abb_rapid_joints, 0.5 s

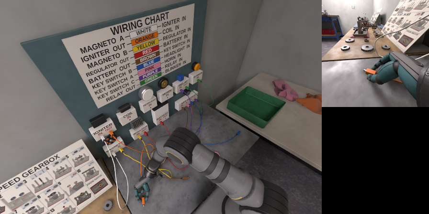R joints -22 60 -9 99 -97 -62 80, 373 248 11, -57 33 -75, 50 87 0, 7, tips 13 24 104, 13 52 106, 6 36 63. Torso joints 596. Base. Camera 124 252 800, 60 -40 -69, -62 -78 -8
MoveAbsJ [-21.6,60.0,-9.3,99.2,-96.6,-61.7,80.4], vmax, fine, tool0;
g_MoveTo 7.3;
Set_thumb [13.4,24.4,104.3];
Set_index [13.2,52.3,105.8];
Set_middle [5.6,36.2,62.7];
Set_torso [595.7];
Set_base [0.0,0.0,0.0];

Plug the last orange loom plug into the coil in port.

MoveAbsJ [-22.1,53.0,-10.4,103.5,-98.1,-62.6,83.7], vmax, fine, tool0;
g_MoveTo 0.0;
Set_thumb [13.8,35.5,101.6];
Set_index [15.0,38.9,101.6];
Set_middle [5.6,36.2,61.7];
